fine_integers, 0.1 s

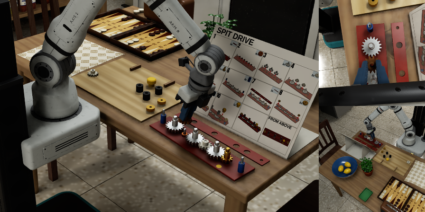R 275 -372 86, 1 33 -94, 100 -6 -1, 17. Base. Camera -783 -1266 920, 63 60 -50, 70 -71 3
27506,-37172,8568,-21076,-19730,-3490,1681,0,0,0

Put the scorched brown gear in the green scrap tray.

27524,-37209,8783,-21072,-19726,-3484,849,-12,0,0
